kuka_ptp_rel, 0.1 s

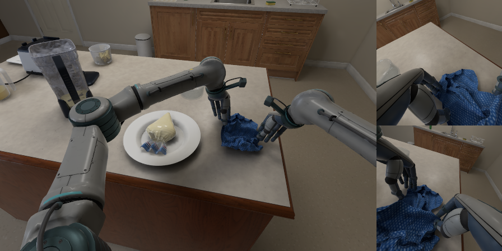R joints 107 4 66 59 -49 -58 58, 632 128 948, -28 29 -92, 94 26 -21, 0, tips 17 49 120, 21 62 123, 4 46 122, -12 49 120, -28 52 107. L joints 93 53 92 79 -70 -86 78, 646 261 945, -18 -35 -92, -89 -33 31, 45, tips 15 -17 122, 21 -79 124, 4 -76 124, -13 -76 120, -29 -79 107. Torso joints 758. Camera 117 49 1420, 59 44 -68, 59 -81 0

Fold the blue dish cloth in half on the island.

R: GRIP(0.1)
L: GRIP(50.1)
